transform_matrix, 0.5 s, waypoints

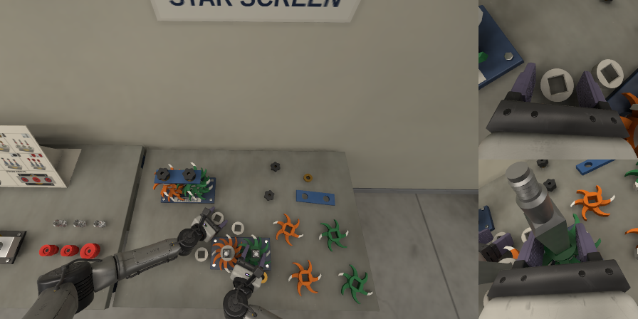R 208 -54 116, 81 -37 -44, -42 -91 -1, 52. L 347 92 31, 58 -57 -58, -70 -72 0, 67. Base. Head 0 66. Camera 219 0 919, 41 0 -91, 0 -100 0
right matrix: 0.402 -0.420 0.814 0.208 -0.191 -0.907 -0.374 -0.054 0.896 -0.005 -0.445 0.116; gripper: 0.052
left matrix: 0.419 -0.696 0.582 0.347 -0.407 -0.718 -0.565 0.092 0.812 0.000 -0.584 0.031; gripper: 0.067
base: 0.000 0.000 0.000
head: 0.002 1.152

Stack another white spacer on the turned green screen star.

right matrix: 0.406 -0.419 0.812 0.208 -0.189 -0.908 -0.374 -0.054 0.894 -0.002 -0.448 0.117; gripper: 0.067
left matrix: 0.419 -0.696 0.582 0.347 -0.407 -0.718 -0.565 0.091 0.812 0.000 -0.584 0.031; gripper: 0.044
head: 0.003 1.152
